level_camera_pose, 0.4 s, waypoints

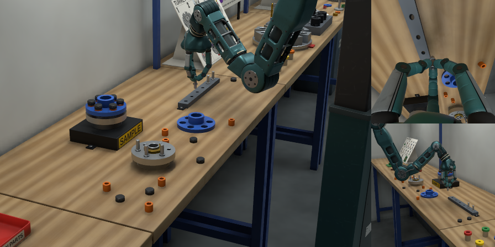R 39 652 1947, 0 100 1, 40 1 -92, 4, tips 0 -12 152, 8 5 152, -8 5 152. Base. Camera 760, 0 39 92, 100 -1 0
R510663737500600501540501408004t500500500i500500500m500500500 B500500500

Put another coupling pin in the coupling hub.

R503661700500600500557500418000t500512493i486491491m515490490
